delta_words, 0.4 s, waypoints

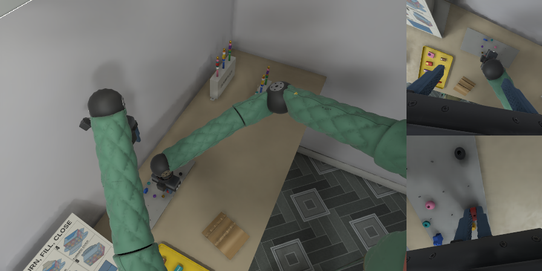R -174 1096 535, 0 100 0, 89 0 -46, 11. L -247 702 465, 0 100 0, 33 0 94, 110. Base. Camera 1123, -2 80 60, 100 2 0

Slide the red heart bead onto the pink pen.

R up 16 near 1 tipaway 0 close 3 L right 0 tipaway 0 B500500500
